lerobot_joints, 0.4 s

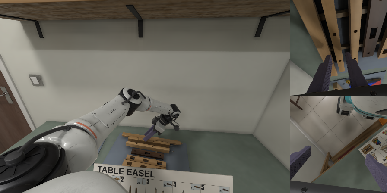R joints 117 42 -61 121 -45 115 -85, 252 -171 1222, 0 0 -100, 0 100 0, 128. L joints 87 41 -124 49 -90 88 -38, 459 546 848, -39 42 -82, -74 -68 1, 32. Torso joints 399. Base. Head 55 25. Camera 123 76 1402, 52 74 -42, 82 -57 0
{"right_j1.pos": 116.6, "right_j2.pos": 42.4, "right_j3.pos": -61.0, "right_j4.pos": 121.2, "right_j5.pos": -44.7, "right_j6.pos": 115.1, "right_j7.pos": -85.1, "right_grip.pos": 100, "left_j1.pos": 86.6, "left_j2.pos": 41.3, "left_j3.pos": -124.3, "left_j4.pos": 49.5, "left_j5.pos": -89.7, "left_j6.pos": 88.0, "left_j7.pos": -38.1, "left_grip.pos": 25, "t1.pos": 399.4, "forward.pos": 0.0, "left.pos": 0.0, "turn_left.pos": 0.0, "pan.pos": 55.0, "tilt.pos": 25.0}

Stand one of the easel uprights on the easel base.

{"right_j1.pos": 116.6, "right_j2.pos": 42.3, "right_j3.pos": -61.0, "right_j4.pos": 121.2, "right_j5.pos": -44.7, "right_j6.pos": 115.1, "right_j7.pos": -85.1, "right_grip.pos": 100, "left_j1.pos": 85.5, "left_j2.pos": 41.4, "left_j3.pos": -124.3, "left_j4.pos": 49.0, "left_j5.pos": -89.8, "left_j6.pos": 87.0, "left_j7.pos": -38.3, "left_grip.pos": 25, "t1.pos": 399.4, "forward.pos": 0.0, "left.pos": 0.0, "turn_left.pos": 0.0, "pan.pos": 55.0, "tilt.pos": 25.0}
